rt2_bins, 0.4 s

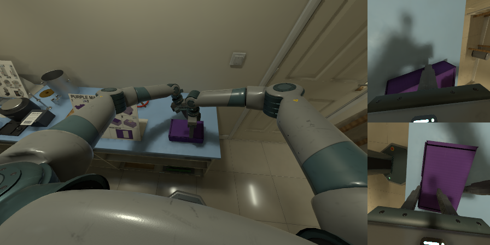R 541 55 89, -12 -2 -99, 98 13 -12, 54. L 667 89 53, -11 -45 -89, 14 -89 44, 0. Base. Head 12 54. Camera 130 17 765, 57 12 -81, 21 -98 0

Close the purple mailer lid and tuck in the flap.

0 127 109 168 128 127 116 148 133 174 164 128 128 128 255 128 128 128 128 128
